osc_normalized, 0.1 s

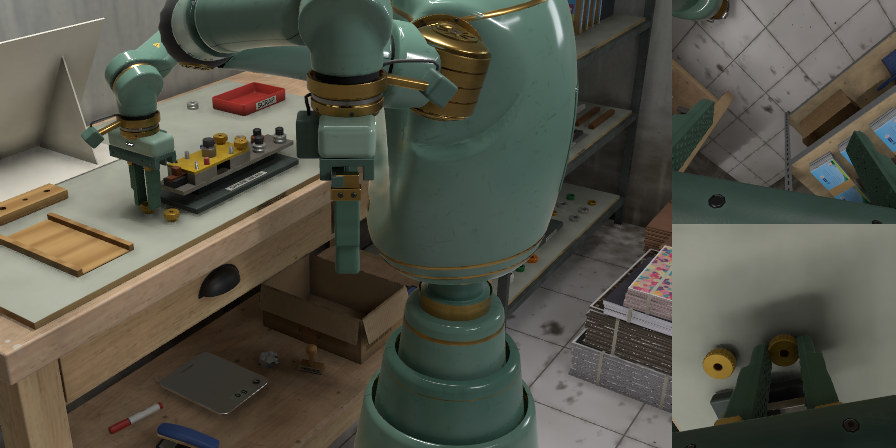R 525 -28 36, 0 0 -100, 82 -58 0, 23. L 184 578 276, 0 0 -100, 0 100 0, 110. Base. Camera 181 1317 638, 2 -90 -43, -100 -1 -1

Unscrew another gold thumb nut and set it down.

[0.000, 0.000, 0.000, 0.000, 0.000, 0.000, 0.30, 0.000, 0.000, 0.000, 0.000, 0.000, 0.000, -1.00, 0.000, 0.000, 0.000]
